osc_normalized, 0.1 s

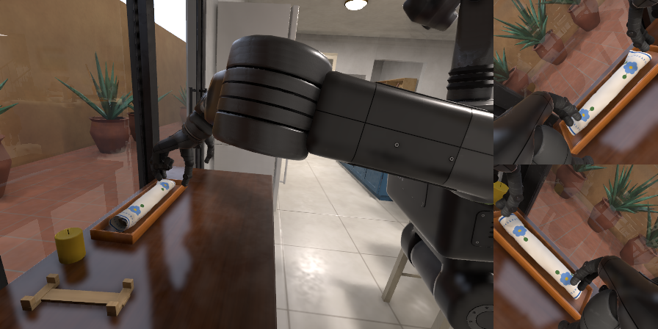R 663 -178 928, 8 1 -100, 94 34 8, 53, tips 15 13 124, 24 80 126, 6 80 126, -10 40 66, -21 39 60. L 636 19 928, 9 1 -100, -99 8 -9, 53, tips 15 -13 125, 24 -81 126, 6 -80 125, -10 -40 66, -22 -40 59. Base. Camera 331 531 1145, 21 -94 -28, -97 -23 6

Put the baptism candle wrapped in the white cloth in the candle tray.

done
